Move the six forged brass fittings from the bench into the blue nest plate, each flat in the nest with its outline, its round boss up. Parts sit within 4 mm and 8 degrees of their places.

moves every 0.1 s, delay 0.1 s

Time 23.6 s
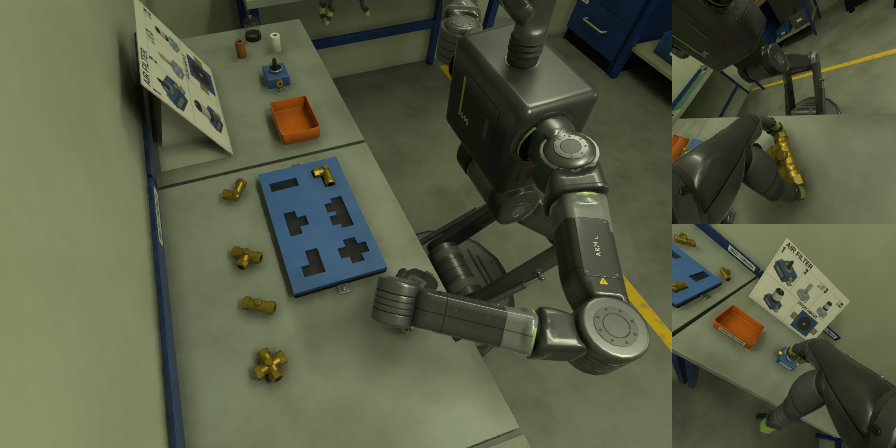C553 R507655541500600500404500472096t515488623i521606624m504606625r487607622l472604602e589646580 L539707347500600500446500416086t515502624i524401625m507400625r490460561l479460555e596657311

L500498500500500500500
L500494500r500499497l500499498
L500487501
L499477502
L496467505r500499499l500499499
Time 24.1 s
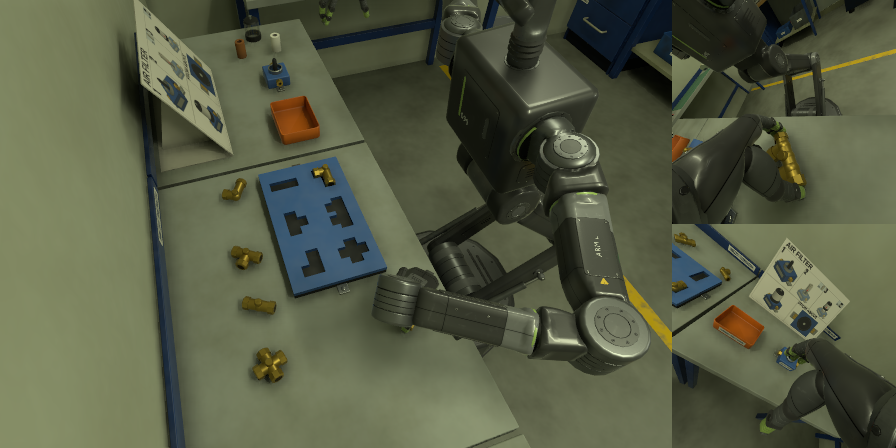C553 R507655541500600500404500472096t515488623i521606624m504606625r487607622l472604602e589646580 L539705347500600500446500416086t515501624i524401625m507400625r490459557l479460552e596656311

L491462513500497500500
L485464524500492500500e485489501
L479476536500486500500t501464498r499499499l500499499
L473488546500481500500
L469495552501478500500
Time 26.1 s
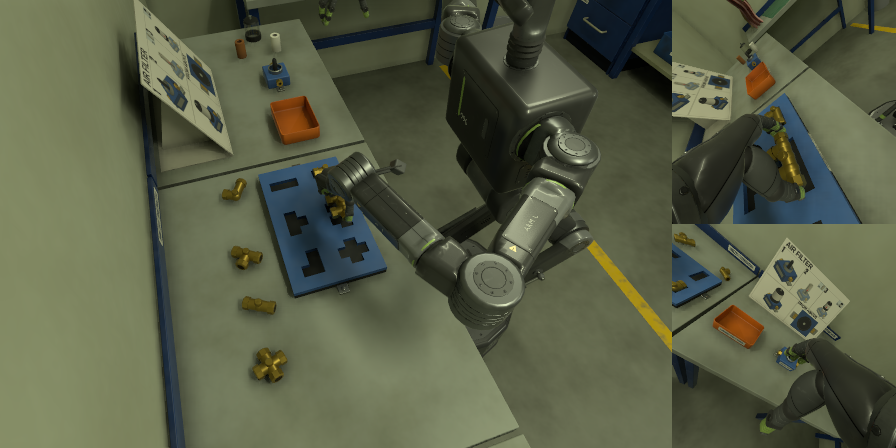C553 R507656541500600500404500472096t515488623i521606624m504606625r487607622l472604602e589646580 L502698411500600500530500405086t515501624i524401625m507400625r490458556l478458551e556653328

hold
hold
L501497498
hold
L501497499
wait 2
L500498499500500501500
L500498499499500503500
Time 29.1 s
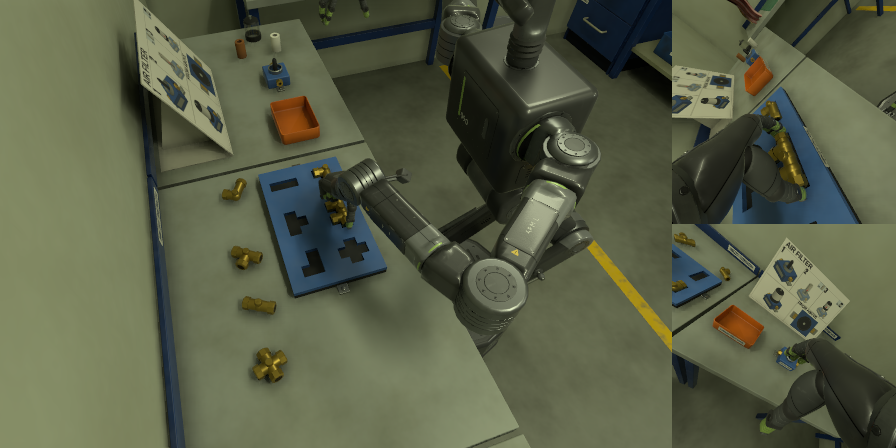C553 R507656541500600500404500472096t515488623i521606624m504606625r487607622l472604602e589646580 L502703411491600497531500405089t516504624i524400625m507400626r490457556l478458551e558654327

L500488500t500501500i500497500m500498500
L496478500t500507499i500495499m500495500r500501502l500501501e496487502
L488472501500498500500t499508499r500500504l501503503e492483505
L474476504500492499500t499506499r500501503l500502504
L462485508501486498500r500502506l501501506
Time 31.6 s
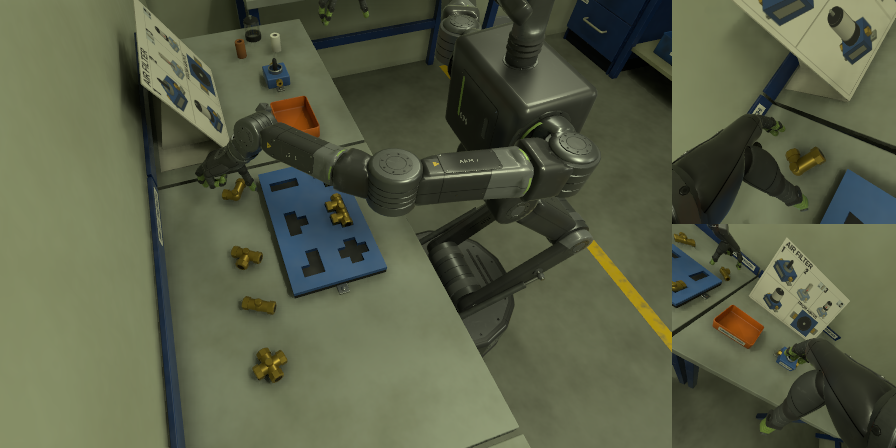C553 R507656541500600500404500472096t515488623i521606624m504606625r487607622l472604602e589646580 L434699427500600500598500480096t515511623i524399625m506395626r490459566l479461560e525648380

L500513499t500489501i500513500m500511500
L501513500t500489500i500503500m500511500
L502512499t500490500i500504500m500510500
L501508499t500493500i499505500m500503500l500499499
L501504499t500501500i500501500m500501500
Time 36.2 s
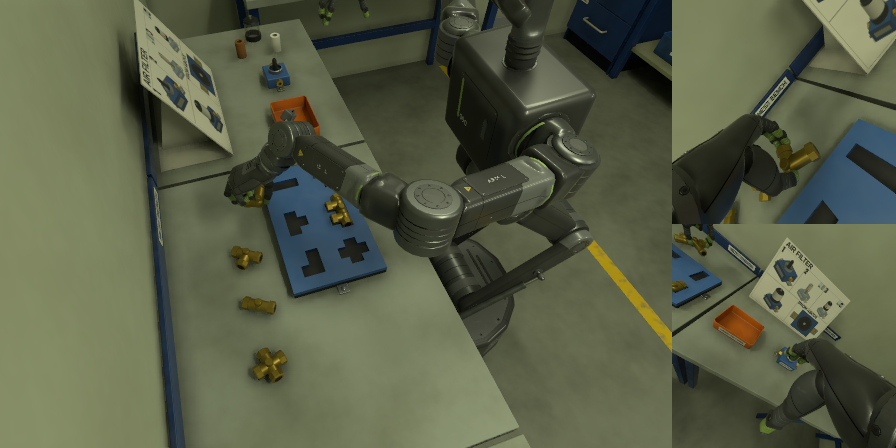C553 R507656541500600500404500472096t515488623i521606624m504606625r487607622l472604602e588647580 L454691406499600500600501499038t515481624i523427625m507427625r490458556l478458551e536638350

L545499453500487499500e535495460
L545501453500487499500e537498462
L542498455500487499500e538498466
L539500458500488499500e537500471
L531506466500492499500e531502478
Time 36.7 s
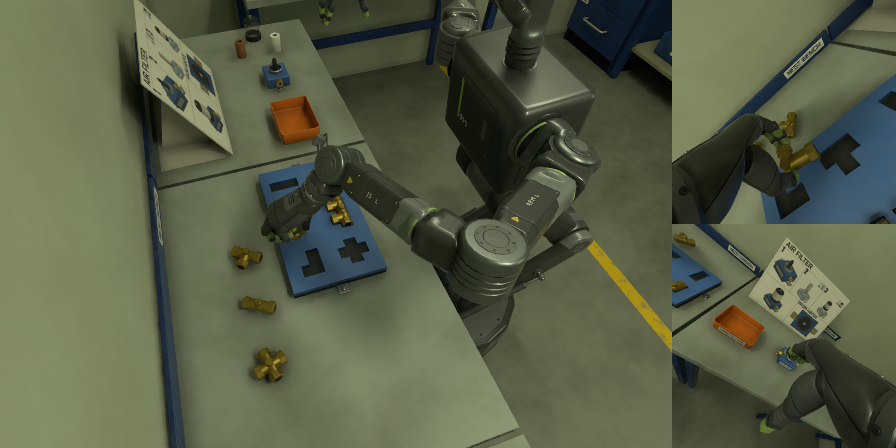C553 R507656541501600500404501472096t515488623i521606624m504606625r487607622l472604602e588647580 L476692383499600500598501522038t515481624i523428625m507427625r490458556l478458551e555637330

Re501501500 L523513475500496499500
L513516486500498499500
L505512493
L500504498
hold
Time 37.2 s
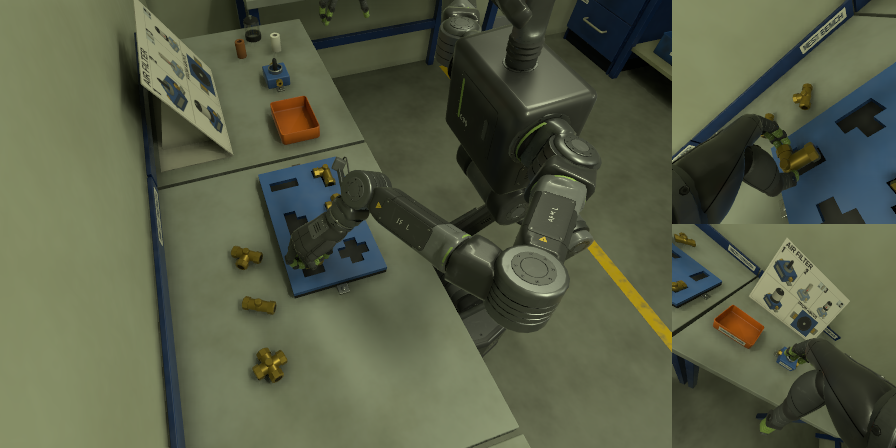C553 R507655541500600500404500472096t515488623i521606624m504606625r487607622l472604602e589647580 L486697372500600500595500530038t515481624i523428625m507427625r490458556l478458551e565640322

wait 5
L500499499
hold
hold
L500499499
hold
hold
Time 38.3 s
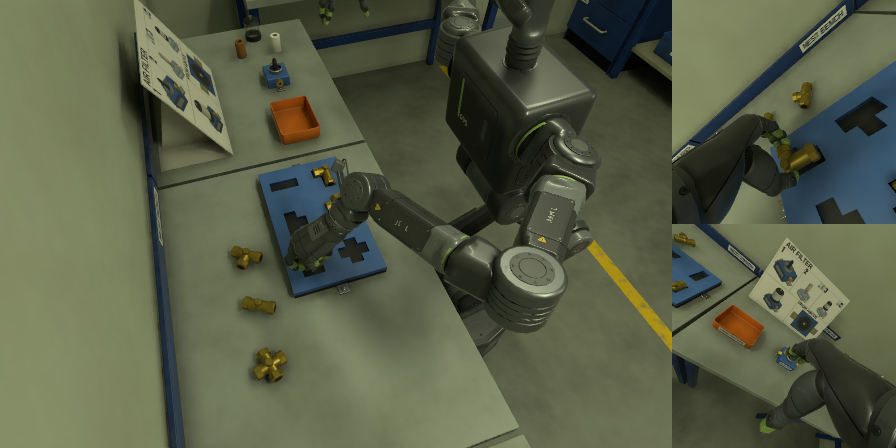C553 R507656541500600500404500472096t515488623i521606624m504606625r487607622l472604602e589647580 L486698372500600500595500530038t515481624i523428625m507427625r490458556l478458551e565640322

L500499499501500500500
L499499498502500499500
L499500497504500498500
L499501497505501498500
L499503498
L500503499e501499500
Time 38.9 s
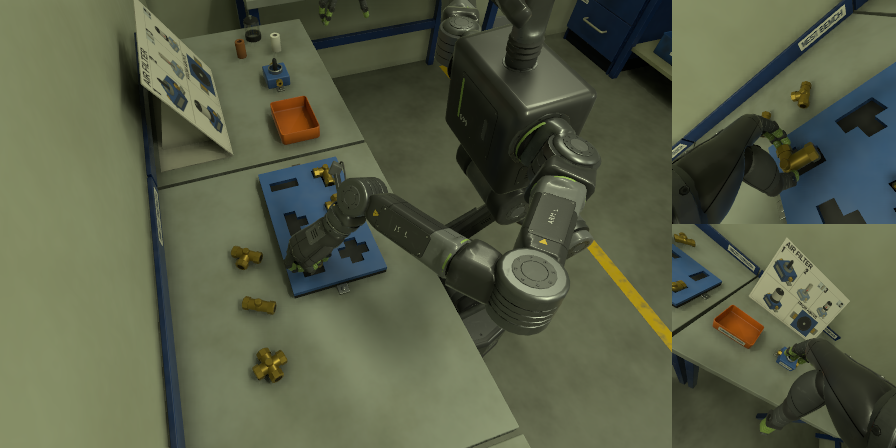C553 R507656541500600500404500472096t515488623i521606624m504606625r487607622l472604602e589647580 L486699371502600505596496529038t515481624i523428625m507427625r490458556l478458551e566641322

L500504499501500500500e500498501
Re500501500 L500503499
L501505499
L500504499
L499502499
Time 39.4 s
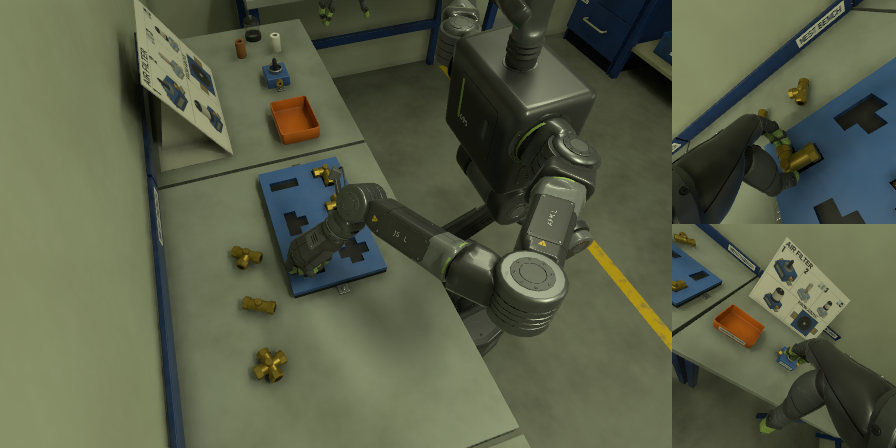C553 R507656541500600500404500472096t515488623i521606624m504606625r487607622l472604602e589647580 L486702371503600506596496529038t515481624i523428625m507427625r490458556l478458551e566642321

L500503499i499515497m499514496r499499499
hold
L500502499
hold
hold
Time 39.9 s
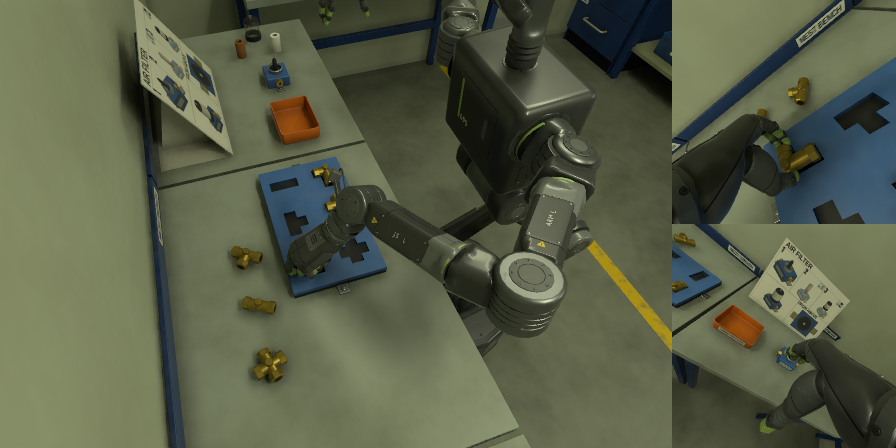C553 R507656541500600500404500472096t515488623i521606624m504606625r487607622l472604602e589647580 L485703371502600506596496529038t516481624i524428626m506428625r490457556l478458551e566643321

L501501499t503475493i499512497m499510497
Lt501491498i500504499m500504499
L500500499t500501500i500499500m500499500
L500498499i500499500
L500493499t500501500i500498500m500498500
L500487498t500502500i500497500m500497500
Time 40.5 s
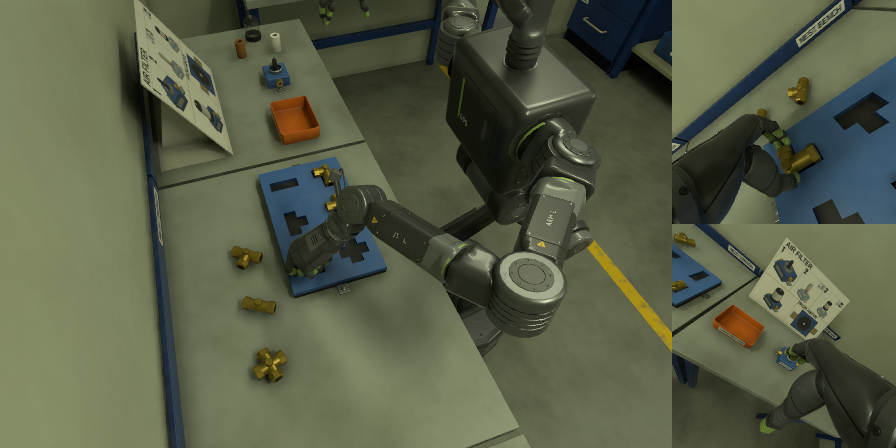C553 R507656542500600500404500472096t515488623i521606624m504606625r487607622l472604602e589647580 L486702371502600506596496529041t516483624i524426625m506427625r490457556l478458551e566643321

L498477493500499500500t500505500i500494500m500494500r500501501l500501501e504487500
Re501500500 L494471483499498500500t500509500i500490500m500489501r500501502l500500503
L488476466499495500500t499513500i500486500m500485501r500502506l501502505
L483489450499492500500t499514500i500486500m500485500r500501504l500501503e508498496
L478494439498490501500m500491500l501502505e507498497
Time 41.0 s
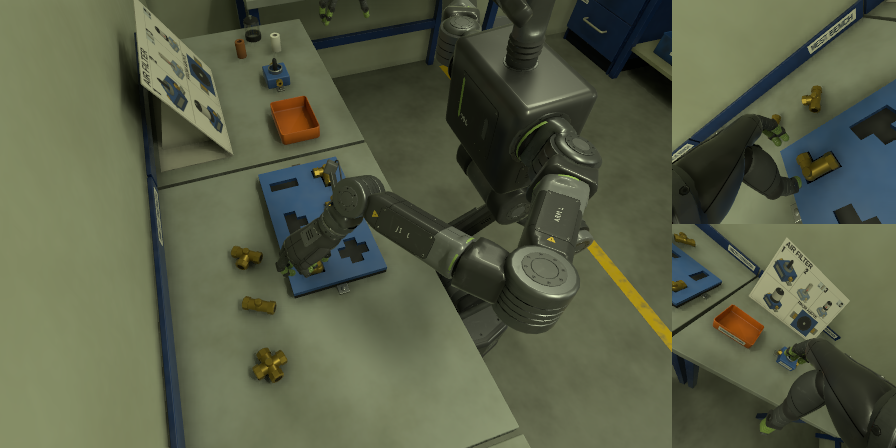C553 R507656542500600500404500472096t515488623i521606624m504606625r487607622l472604602e589647580 L483693365502600505595496532062t515492624i524415626m506415626r490459558l478459554e568639321

L477499436497489501500t500504500r500502503e502500499
L477501434497488501500m500499500e497503501
L477501436497489501500r500501503l500500502e493504503
Re500501500 L480506444498490501500e492506504
L485514456498492501500e491508504
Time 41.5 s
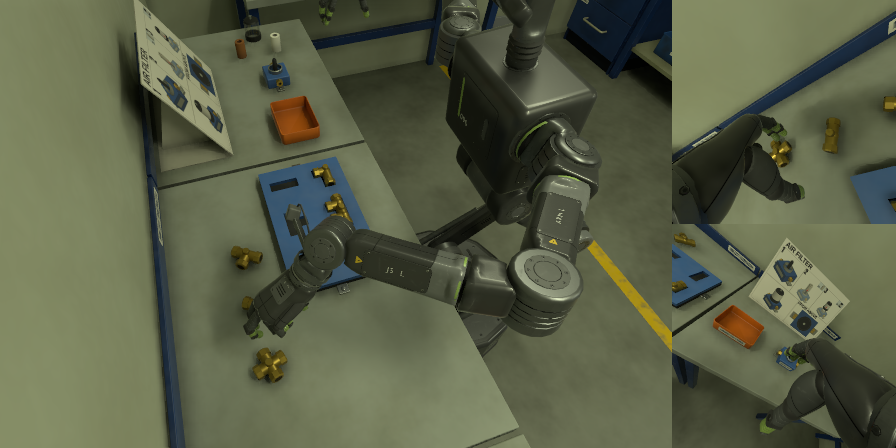C553 R507655541500600500404500472096t515488623i521606624m504606625r487607622l472604602e589646580 L471691333501600502587499550080t515501624i524406626m506406626r490461564l479461559e568639321

Re499503500 L491517473r500499501
L496514488r500499501
L500511497r500499501
L499502499
L500500500e499496501
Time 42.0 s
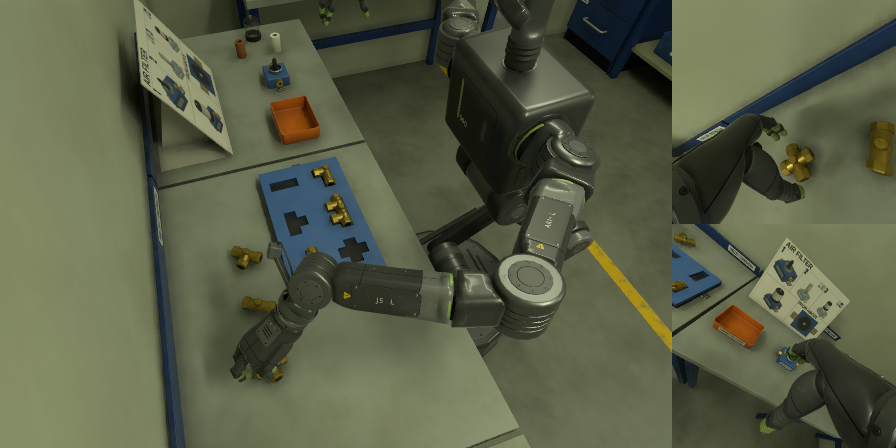C553 R507655541500600500404500472096t515488623i521606624m504606625r487607622l472604602e589647580 L467698320500600500583500556080t515501625i524406626m506406625r490460565l478461560e566644321

hold
L500499500500499500500
hold
hold
L501503499
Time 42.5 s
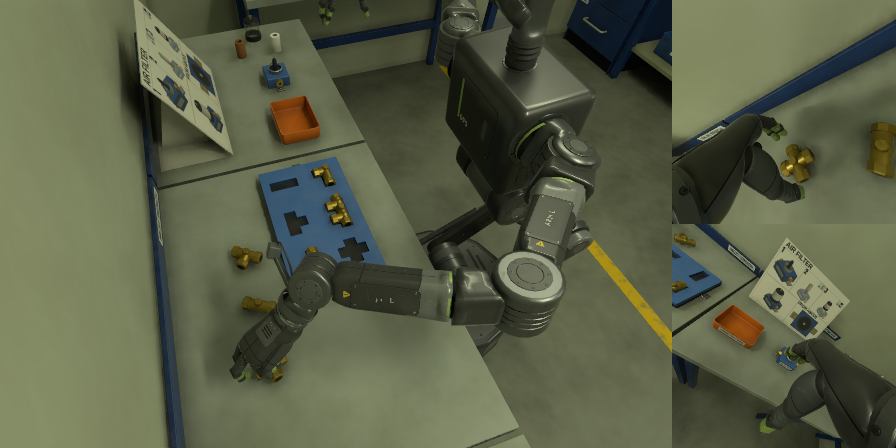C553 R507656541500600500404500472096t515488623i521606624m504606625r487607622l472604602e589647580 L467698320500600500583500556080t515501625i524406626m506406625r490460566l478461560e565643322

L501506499
L501511498
L500513498
L500514499
L500512500
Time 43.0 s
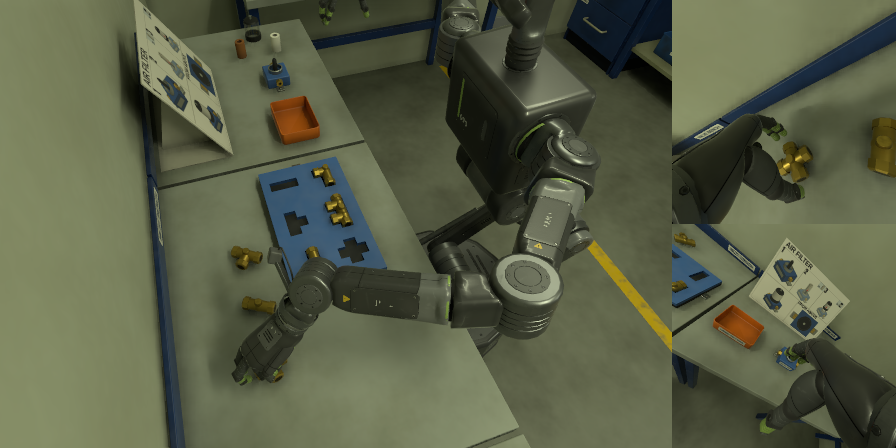C553 R507656541500600500404500472096t515488623i521606624m504606625r487607622l472604602e589647580 L467702320500600500583500556080t515501625i524406626m506406625r490460566l478461560e565645321

L501509500
L500505500
hold
L500500499
hold
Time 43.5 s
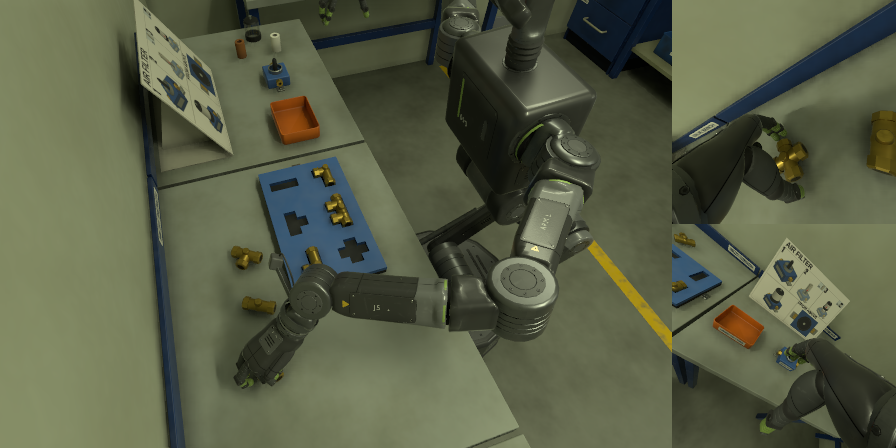C553 R507656541500600500404500472096t515488623i521606624m504606625r487607622l472604602e589647580 L467706320500600500583500556080t515501625i524406626m506406625r490460566l478461560e565646322

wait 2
Lt500496500i500504500m500505500
hold
Lt500496500i500504500m500505500
Lt500496500i500504500m500505500
Lt500496500i500504500m500505500
Lt500496500i500504500m500505500
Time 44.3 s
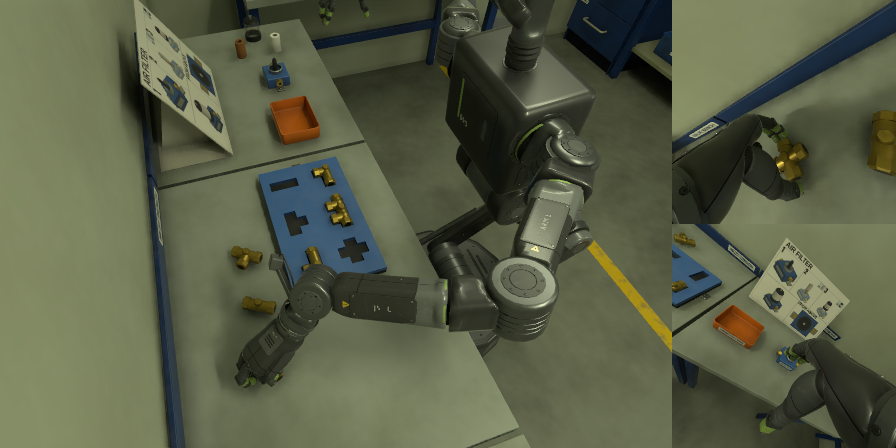C553 R507656541500600500404500472096t515488623i521606624m504606625r487607622l472604602e589647580 L467706320500600500583500556069t515496625i524411626m506412625r490460566l478461560e565646321

Lt500496500i500504500m500505500
Lt500496500i500504500m500500499
Lt500501500i500505500
Lt500493500i499503500m500504499l501500499
Lt501483499i499507500m500509499r500500497l501500497
Lt501475497i499511499m500512498
Lr500500497l501500497
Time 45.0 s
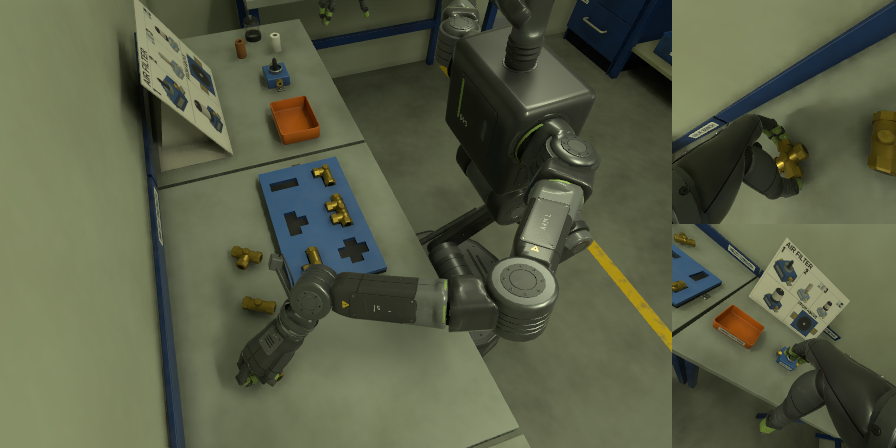C553 R507656541500600500404500472096t515488623i521606624m504606625r487607622l472604602e589647580 L467706320500600500583500556059t515491625i524416626m506416625r490460564l479461558e565646321

Lt502476497i499513499m500513498r500500497l501500497
hold
Li499512499r500500497l500500498
Lr500499497l500500498
hold
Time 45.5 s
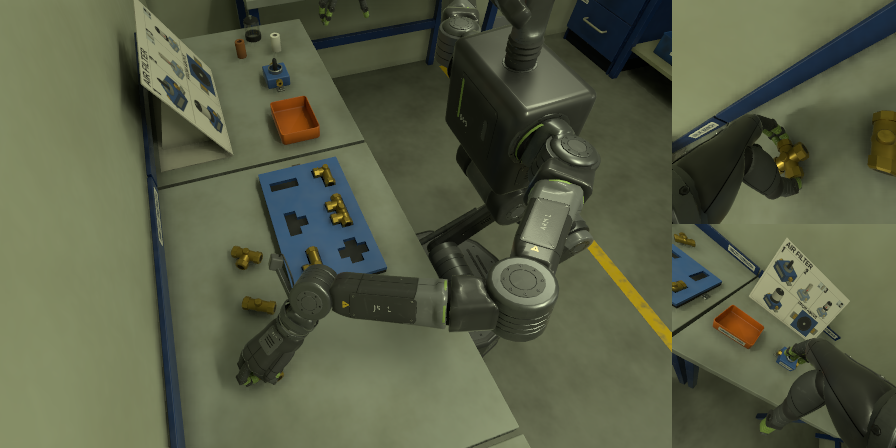C553 R507656541500600500404500472096t515488623i521606624m504606625r487607622l472604602e589647580 L467706320500600500583500556058t515490625i524417626m507417625r490460560l479461554e565646321

L500495500r500499498l500499498
L501488501
L502477502
L505467506r500499499l500499499
L513464519500502500500e510483497
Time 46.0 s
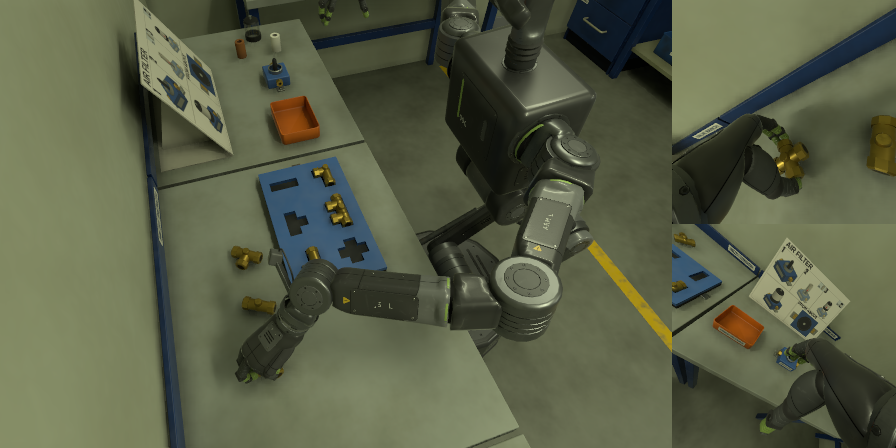C553 R507655541500600500404501472096t515488623i521606624m504606625r487607622l472604602e589647580 L467701320500600500583500556059t515490625i524417626m507417625r490459557l479460552e565645321

Re500501501 L522469534500504500500e515483494
L530480547500506500500r499499499l500499499e518488493
L536493554500508499500e518496492
L537496559500509500500e515496494
L539500560500509499500e509496497
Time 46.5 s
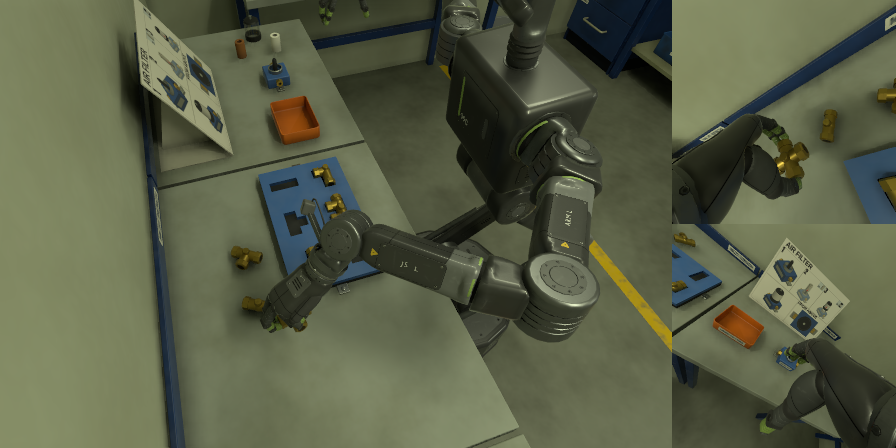C553 R507656541500600500404500472096t515488623i521606624m504606625r487607622l472604602e589646580 L481691341500600500588501548058t515490625i524417626m507417625r490457556l478458551e573639318

L539498560501508499500e504496499
L539499560501509499500e499496501
L538500558501509499500e494496503
L535499554500508500500e489494506
L530506547501506499500e484497508
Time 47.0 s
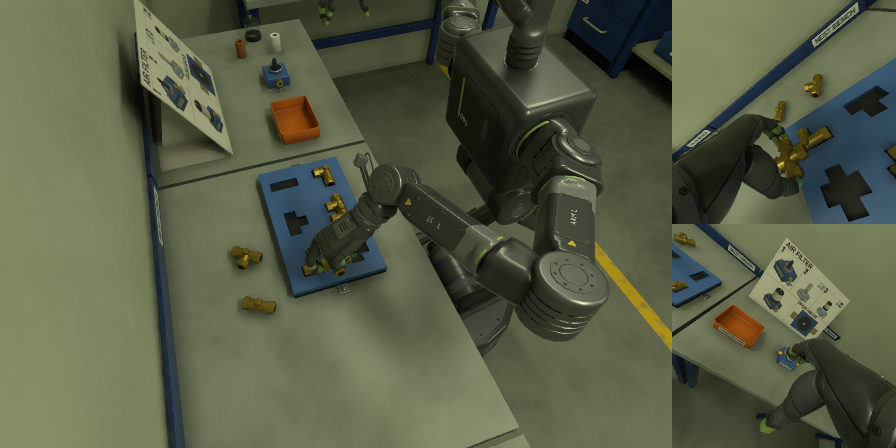C553 R507656541500600500404500472096t515488623i521606624m504606625r487607622l472604602e589647580 L500691371499600500594501535058t515491625i524417626m507417625r489457556l478458551e575637318

L523512535501504499500e483500509
L514517520
L505513508
L501508501
hold
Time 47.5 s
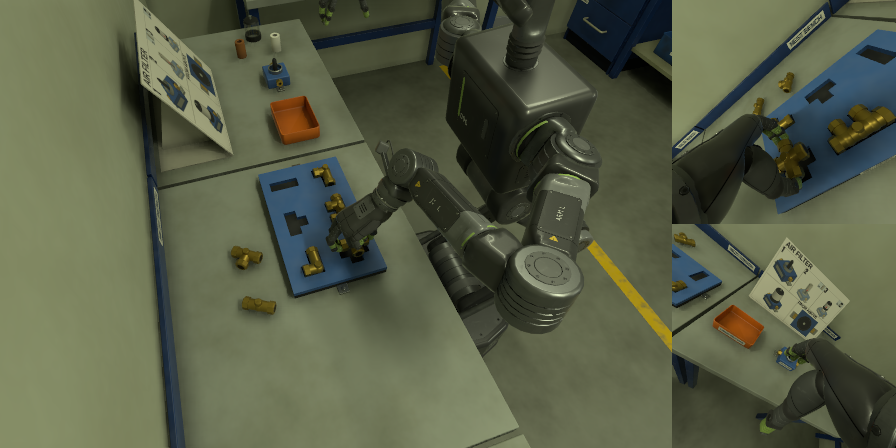C553 R507656542500600500404500472096t515488623i521606624m504606625r487607622l472604602e589647580 L509697384500600500595500530058t516491625i524417626m507417625r489457556l478458551e568638321

hold
Lt500476497m499512498
hold
L499500499
L499502498500500501500
L499504498
L500504498
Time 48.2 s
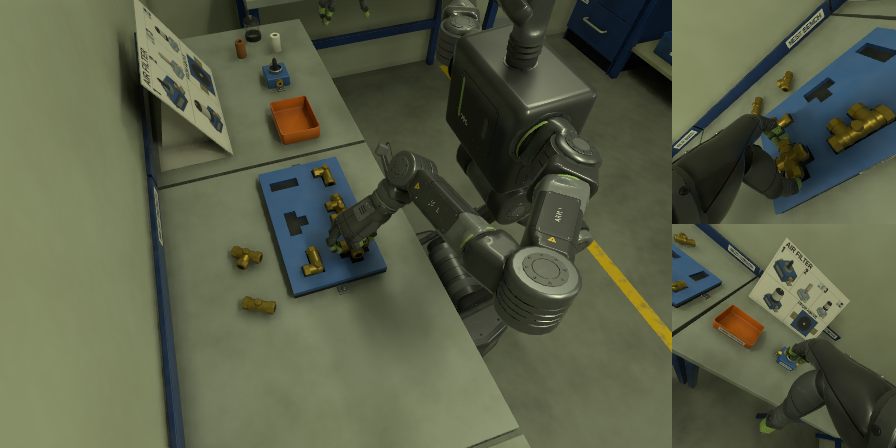C553 R507656541500600500404500472096t515488623i521606624m504606625r487607622l472604602e589647580 L508698383500600500595500530058t515490625i524417626m506417625r489457556l478458551e568639321

L500504499
L500504499
L500504499500501500500
L500504499
L500504499
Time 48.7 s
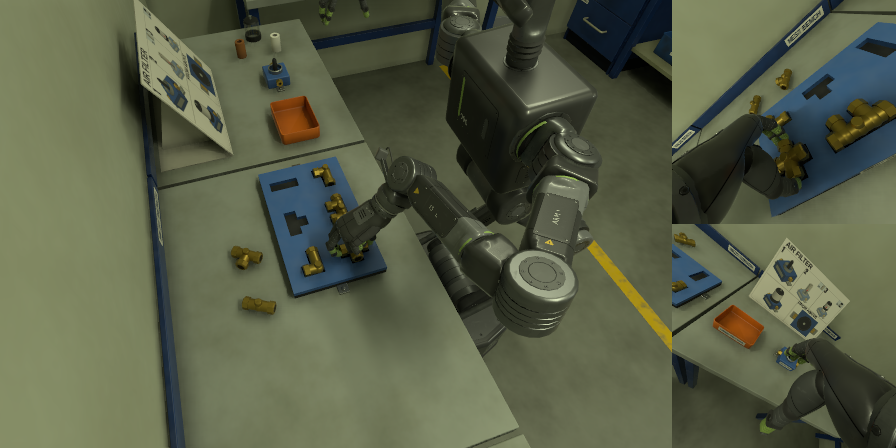C553 R507656541500600500404500472096t515488623i521606624m504606625r487607622l472604602e589647580 L508701383499600500596501530058t515490625i524417626m506417625r489457556l478458551e568641320

L500503499
L500501499
L500500499
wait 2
L500501499t500488499i500506500m500506499
L500500499t501500500i500501500m500501500
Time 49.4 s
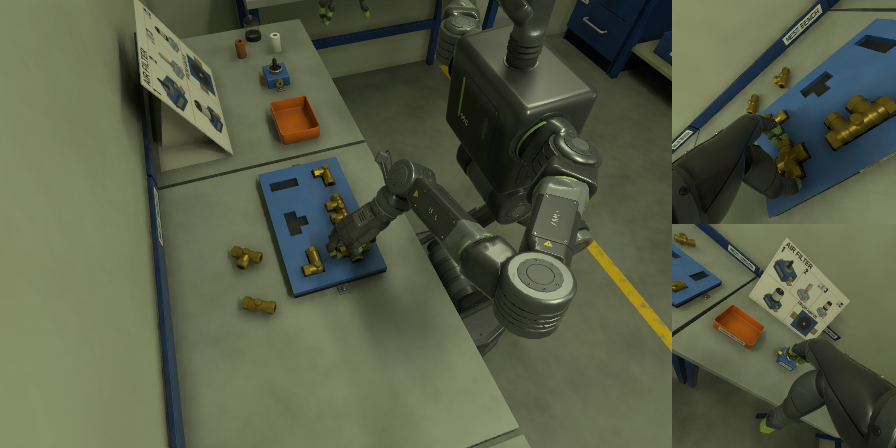C553 R507656542500600500404500472096t515488623i521606624m504606625r487607622l472604602e589647580 L508703383500600500596500529059t515491625i524417626m506417625r489457556l478458551e568642320

Lt500501500i500499500m500499500
L500498499t500501500i500498500m500498500
L500494499t500501500i500497500m500497500
L499489499t500502500i500497500m500497500
L496479497t500508500i500492500m500492500r500500503l500501503
L490472493500501500500t500509500i500491500m500491500r500501504e505485500
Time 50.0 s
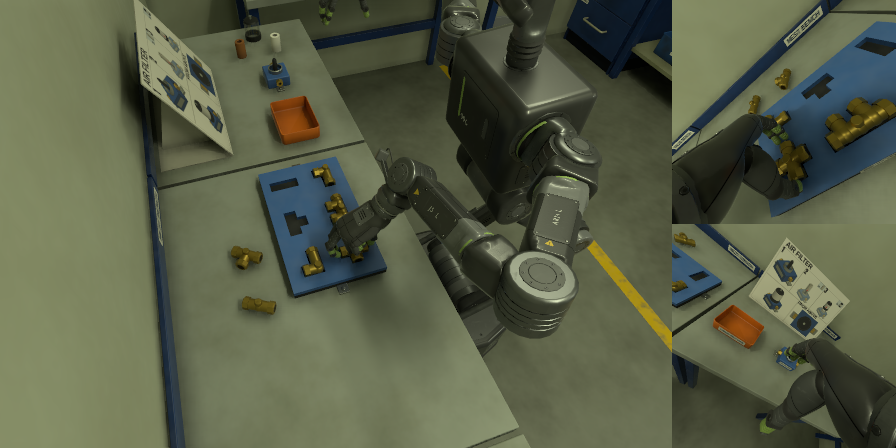C553 R507656541500600500404500472096t515488623i521606624m504606625r487607622l472604602e589647580 L508701383499600500596501529065t515494625i524414626m506414625r489457556l478458551e568641320

L477475484500505500500t500506500r500502507l501502506e509487498
L465484476500509500500l501501503e509496496
L455493469500513500500r500499503l500500503e506502497
L449499465500516500500r500500502l500500502e500506499
L445498463500518500500r500500502e494504502
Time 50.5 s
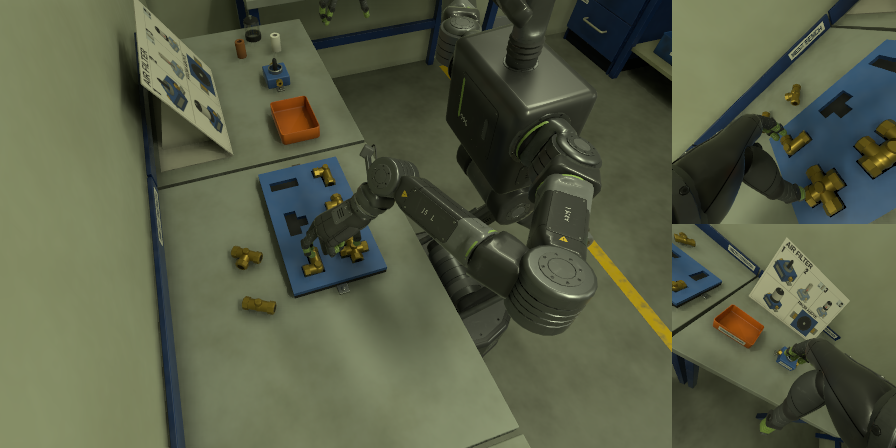C553 R507656542500600500404501472096t515488623i521606624m504606625r487607622l472604602e588647580 L495692375500600500598500518082t515502625i524405626m506405625r490459563l478460556e571637319

L446502464500518500500e487507505
L447501465500517501500r500500501l500500501e481508509
L451501467500516501500r500501501
L459507472500513501500
L468515478500509501500
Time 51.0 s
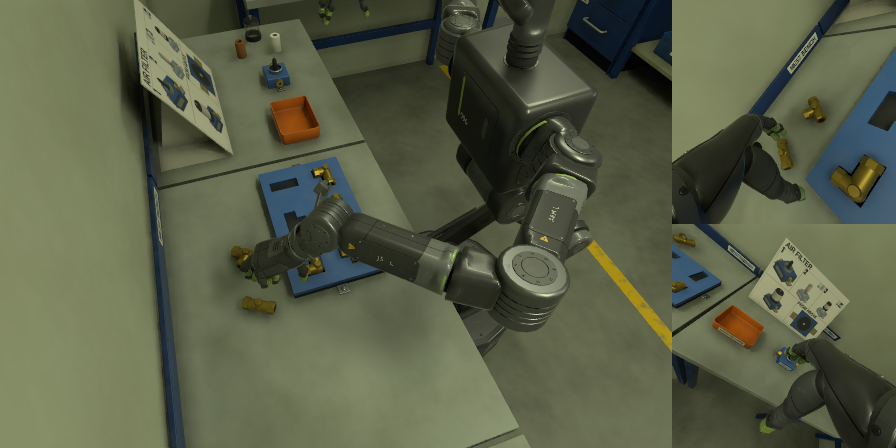C553 R507655541500600500404500472096t515488623i521606624m504606625r487607622l472604602e589646580 L468691357501600500599499488082t515502625i524405626m506405625r490459565l478460559e564640323

L481516487500505501500l501501501
L491514493
L498508498
hold
hold
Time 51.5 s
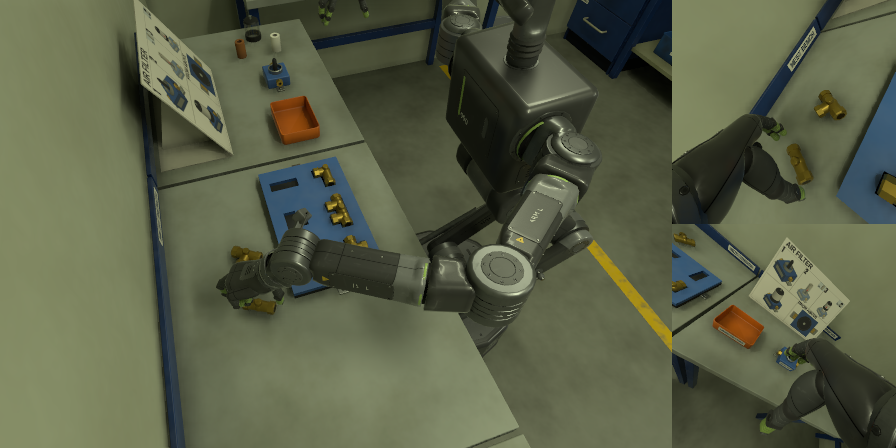C553 R507656541500600500404500472096t515488623i521606624m504606625r487607622l472604602e589646580 L458698351500600500598500479082t515502625i524405626m506405625r490460566l479461560e557646327

hold
hold
L501503499
L501506499
L501510498501500499500
L501513498
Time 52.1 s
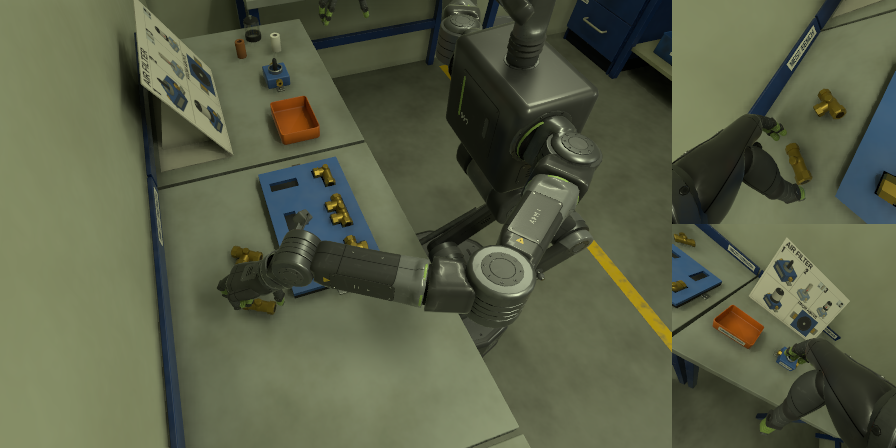C553 R507656541500600500404500472096t515488623i521606624m504606625r487607622l472604602e589646580 L459699351500600500598500479082t515502625i524405626m506405625r490460566l479461560e558646326

L500514499
L500512499
L500508499e499500500
L501504499
L501501500
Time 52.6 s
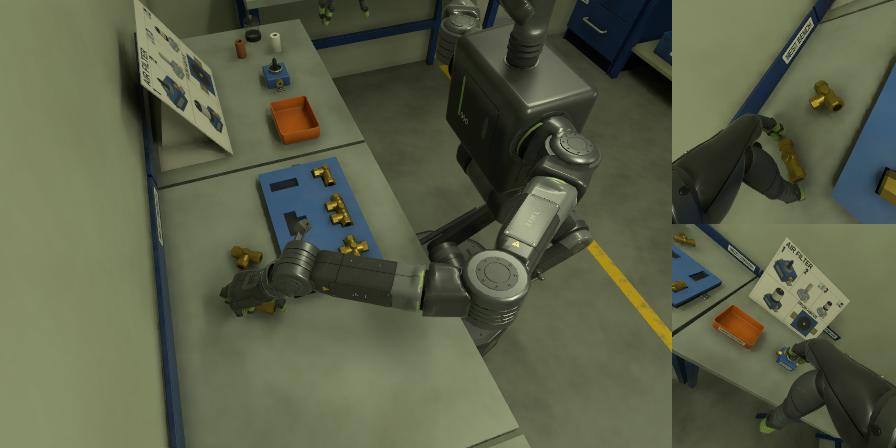C553 R507656541500600500404500472096t515488623i521606624m504606625r487607622l472604602e589646580 L459705351501600500598499479082t515502625i524405626m506405625r490460566l479461560e557649327

hold
hold
L500500499
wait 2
Lt500496500i500504500m500505500
hold
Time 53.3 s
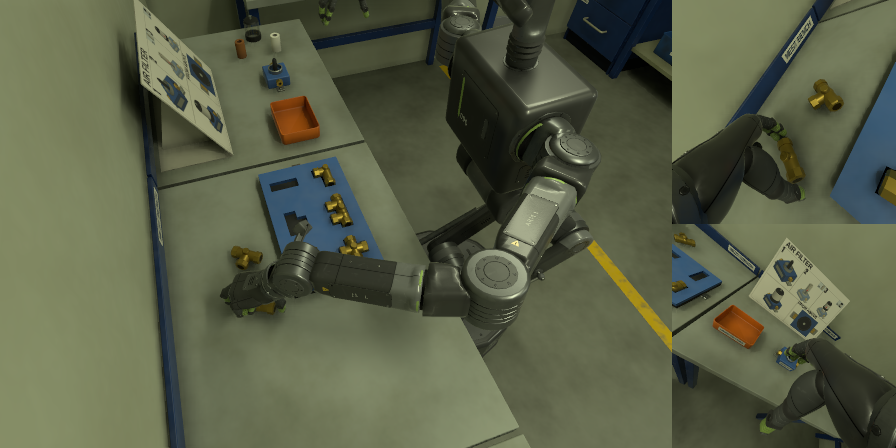C553 R507656541500600500404500472096t515488623i521606624m504606625r487607622l472604602e589647580 L459706351501600500598500479082t515502625i524405626m506405625r490460566l479461560e557649327

Lt500496500i500504500m500505500
Lt500497500i500504500m500505500
Lt500497500i500504500m500505500
Lt500497500i500504500m500505500
Lt500497500i500504500m501500500
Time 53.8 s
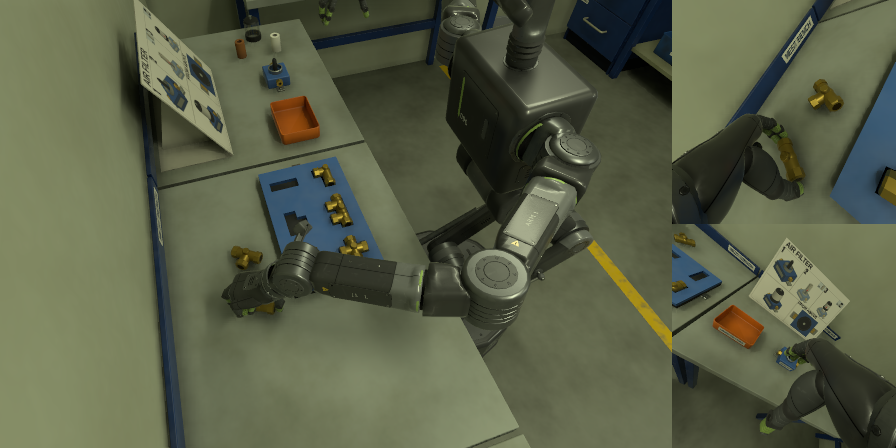C553 R507656541500600500404500472096t515488623i521606624m504606625r487607622l472604602e589647580 L459706351501600500598500479069t515497625i524412626m506412625r490460566l479461560e557649327

Lt500497500i500504500m500499500
Lt500501500i500499500m500501500
Lt500493500i500503500m500505500r500500499l500500499
Lt501484500i499507500m500509499r500500497l500500497
Lt501478498i499511499m500511498l501500497
Lr500500497
Lt501478498i500511499m500512498r500500497l501499497
hold
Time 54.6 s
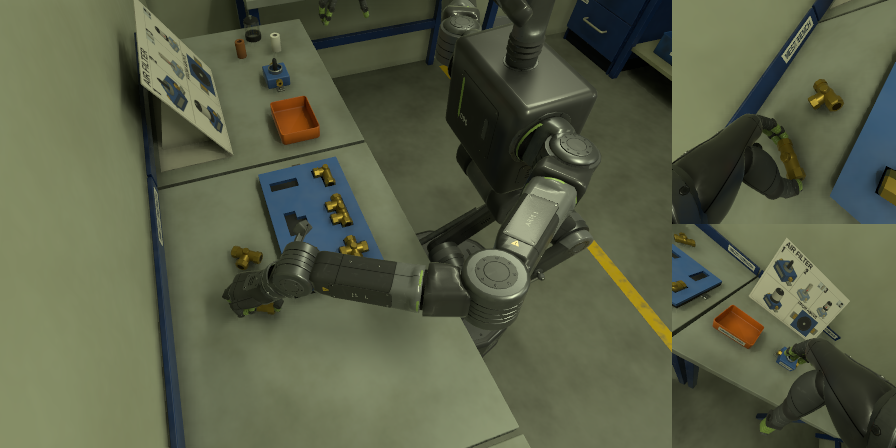C553 R507656541500600500404500472096t515488623i521606624m504606625r487607622l472604602e589647580 L459706351501600500598499479063t515493625i523415625m506415625r490460563l479461557e557649327

Lr500500497l500500498
Lr500499497l500500498
L501498500
L501495500
L501489500r500499498l500499498
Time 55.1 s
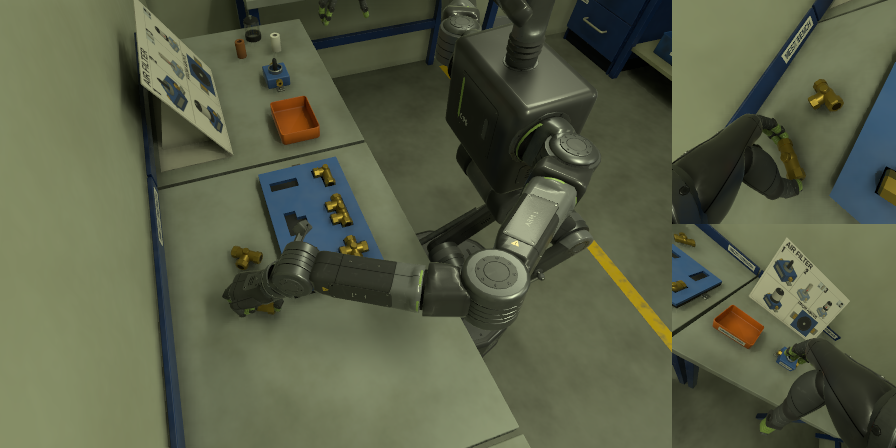C553 R507656541500600500404500472096t515488623i521606624m504606625r487607622l472604602e589647580 L459706351501600500598499479063t515493625i524415625m507415625r490460559l479460553e557649327

L500479501
L501471506
L502466519500498500500r500499499l500499499
L503470534500495500500
L504480550500492500500e491479510
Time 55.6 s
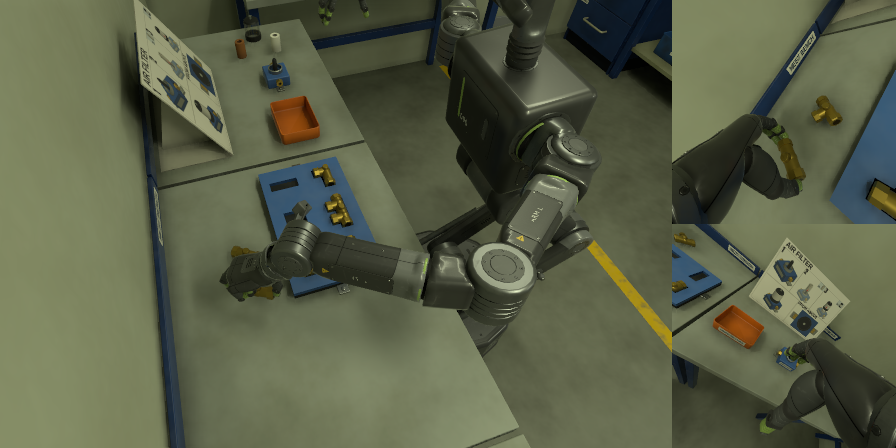C553 R507655541500600500404500472096t515488623i521606624m504606625r487607622l472604602e589647580 L459694356500600500598500481063t515493625i524415625m507415625r490458556l478459551e557644327

L505491560500489500500e484481516
L506498566499487500500e478484522
L506500566500487500500e474487527
L506500566500487500500e472488532
L506498565500486500500e470489538
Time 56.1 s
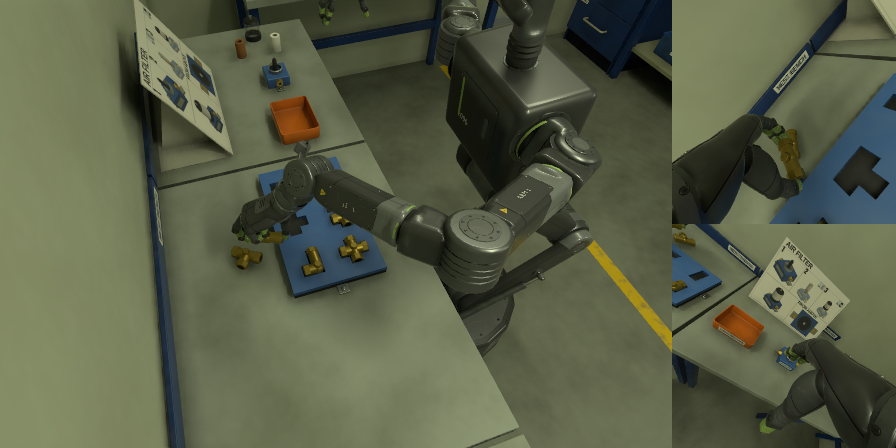C553 R507656542500600500404501472096t515488623i521606624m504606625r487607622l472604602e589647580 L462692387500600500600500501063t515493625i524415625m507415625r490458556l478459551e549636336

L506499566500486500500e469491544
L506499565501487500500e470493548
L506498562501488500500e473493551
L506499557500489500500
L506505548500492500500
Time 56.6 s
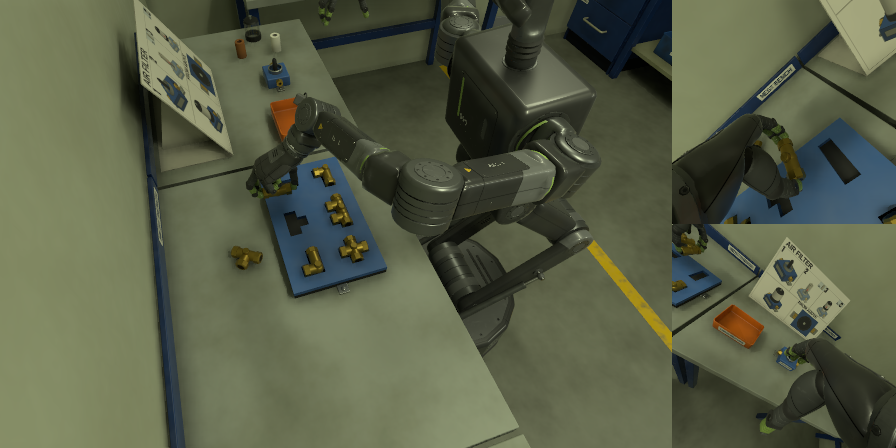C553 R507656542500600500404500472096t515488623i521606624m504606625r487607622l472604602e589647580 L465692420501600500597499524063t515493625i524415625m507415625r490458556l478459551e534632358

L505513535500495500500
L503514518
L501512507
hold
L501502499
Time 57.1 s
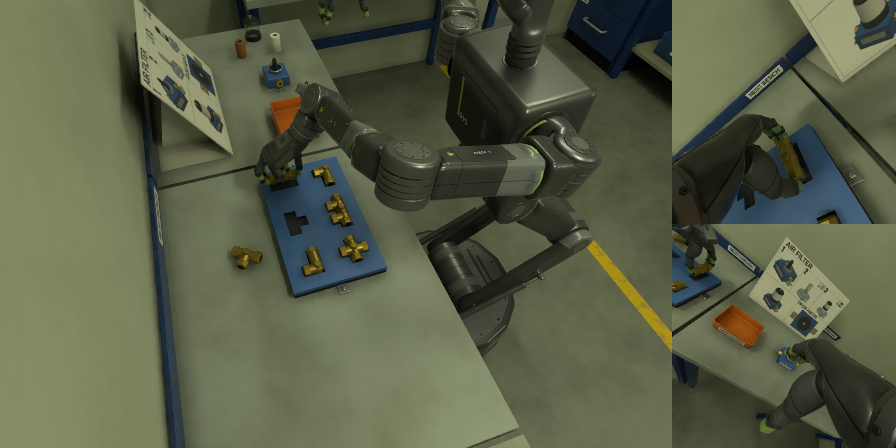C553 R507656541500600500404500472096t515488623i521606624m504606625r487607622l472604602e589647581 L466698433500600500595500530063t515493625i524415625m507415625r490458556l478459551e528634372

L501498500t502478498m499512498r500499499
hold
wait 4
L501498499
hold
hold
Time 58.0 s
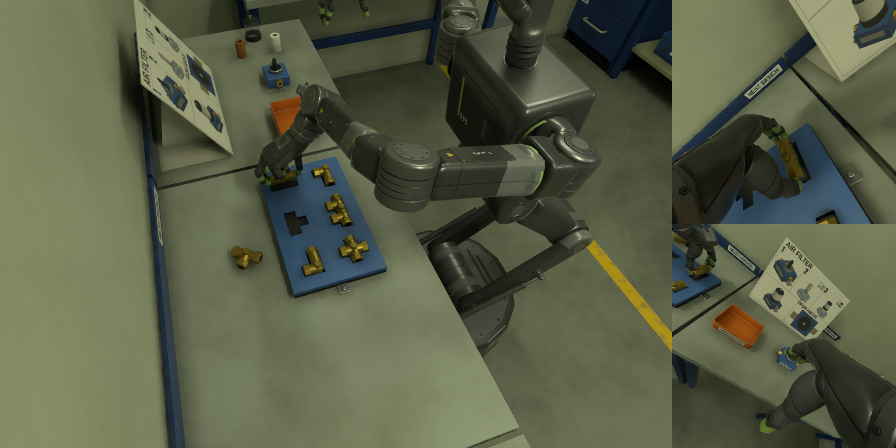C553 R507656541500600500404500472096t515488623i521606624m504606625r487607622l472604602e589647580 L466698433500600500596500530063t516493625i524415625m506415625r490457556l478459551e528635372

L501499498
L501501497
L501503497
L501504498
L501504499
L501504500
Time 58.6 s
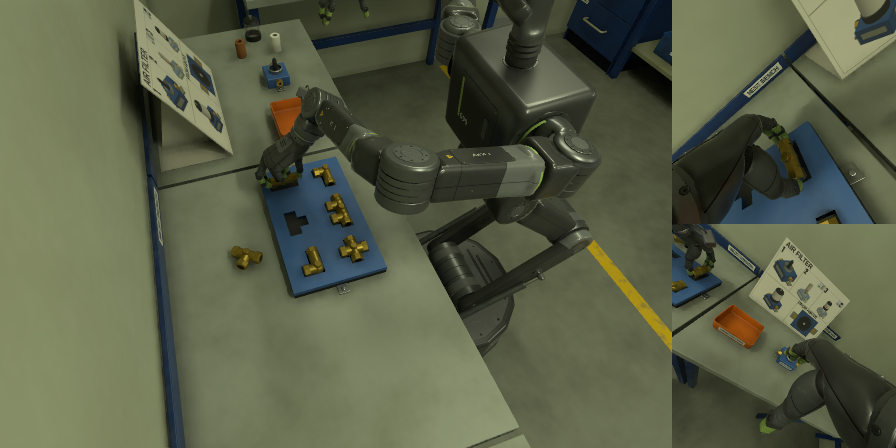C553 R507656541500600500404500472096t515488623i521606624m504606625r487607622l472604602e589647580 L466699432500600500595500530063t516493625i524415625m506415625r490457556l478459551e528636371

L500504500e499500503
L500504499e499500503
L500503499e499500503
L501502499
hold
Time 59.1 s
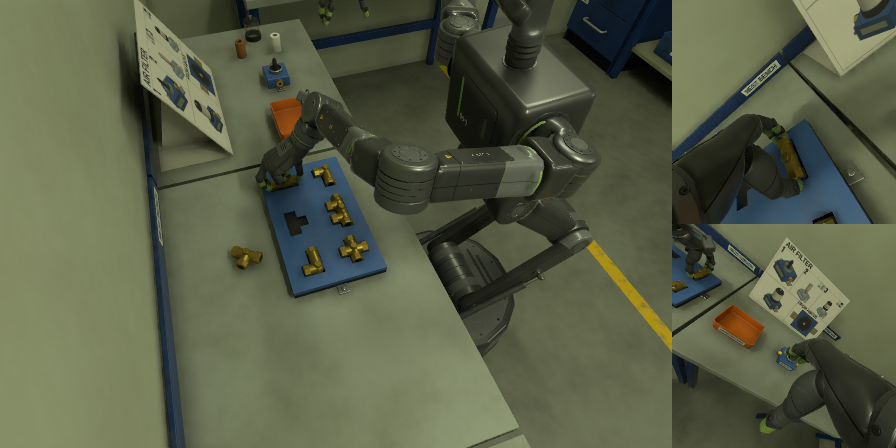C553 R507656541500600500404500472096t515488623i521606624m504606625r487607622l472604602e588647580 L466702433500600500595500530063t516493625i524415625m506415625r490457556l478459551e528636372

L501500499t500478498
L501500500
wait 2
L501499499
hold
Lt500483499i499508500m500509499
